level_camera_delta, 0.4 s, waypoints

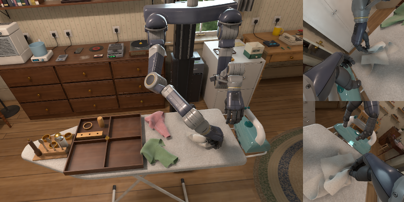R 254 732 556, 0 100 7, 99 0 11, 0, tips 17 44 125, 21 59 126, 4 52 124, -13 52 123, -29 55 110. L 352 661 652, 0 100 0, 13 0 99, 56, tips 15 -11 124, 21 -82 125, 4 -82 125, -13 -83 121, -27 -85 109. Base. Camera 1649, -3 64 77, 100 5 0

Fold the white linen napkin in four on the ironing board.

R500500500500500500537t498477500i500515499m500521501r501520499l501520499 L500500500500500500499t500500500i500500500m500500500l500500500 B500500500
